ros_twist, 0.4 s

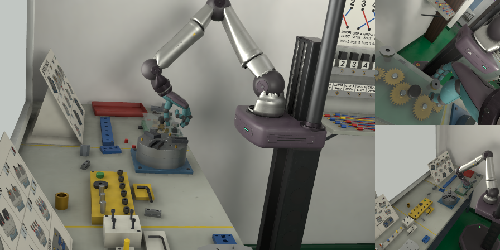R 363 -122 71, -1 0 -100, -100 -1 1, 42, tips 15 18 124, 24 75 126, 6 75 125, -10 40 66, -21 39 60. Base. Camera 806 1627 631, -26 -92 -30, -97 23 11

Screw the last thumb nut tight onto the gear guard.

twist: {linear: {x: -0.001, y: 0.000, z: -0.001}, angular: {x: 0.01, y: 0.00, z: 1.30}}
gripper: {position: 0.042}
thumb: {thumb_x: 0.000, thumb_y: 0.000, thumb_z: 0.000}
index: {index_x: 0.000, index_y: 0.000, index_z: 0.000}
middle: {middle_x: 0.000, middle_y: 0.000, middle_z: 0.000}
ring: {ring_x: 0.000, ring_y: 0.000, ring_z: 0.000}
little: {little_x: 0.000, little_y: 0.000, little_z: 0.000}
cmd_vel: {linear: {x: 0.000, y: 0.000}, angular: {z: 0.000}}
